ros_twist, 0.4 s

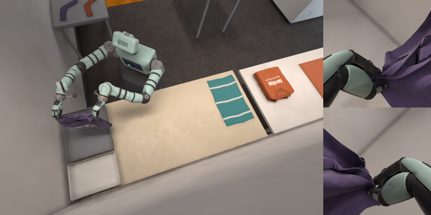R 790 -167 421, 62 17 -76, 74 19 65, 0, tips 14 36 103, 17 49 106, 2 48 105. L 685 58 423, 63 10 -77, -76 -12 -64, 2, tips 14 -35 103, 18 -51 106, 5 -49 106. Base. Camera 781 554 1430, -32 -12 -94, -42 91 3

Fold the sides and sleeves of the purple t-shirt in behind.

right_twist: {linear: {x: 0.001, y: 0.002, z: 0.001}, angular: {x: 0.00, y: 0.00, z: 0.00}}
right_gripper: {position: 0.000}
right_thumb: {thumb_x: 0.000, thumb_y: 0.000, thumb_z: 0.000}
right_index: {index_x: 0.000, index_y: 0.000, index_z: 0.000}
right_middle: {middle_x: 0.000, middle_y: 0.000, middle_z: 0.000}
left_twist: {linear: {x: 0.000, y: 0.004, z: 0.000}, angular: {x: 0.00, y: 0.00, z: 0.00}}
left_gripper: {position: 0.000}
left_thumb: {thumb_x: 0.000, thumb_y: 0.000, thumb_z: 0.000}
left_index: {index_x: 0.000, index_y: 0.000, index_z: 0.000}
left_middle: {middle_x: 0.000, middle_y: 0.000, middle_z: 0.000}
cmd_vel: {linear: {x: 0.000, y: 0.000}, angular: {z: 0.000}}
